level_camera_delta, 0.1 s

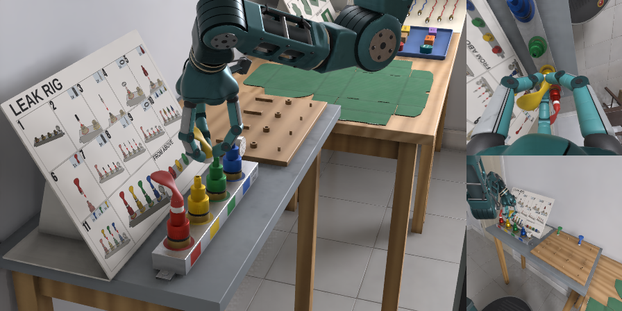R -43 479 1024, 0 100 1, 35 1 -94, 10, tips 0 -10 151, 10 6 149, -17 10 151. Base. Camera 605, 0 43 90, 100 0 0

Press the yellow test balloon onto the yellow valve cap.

R486504473499505500490t499517490i483491489m526480479 B500500500
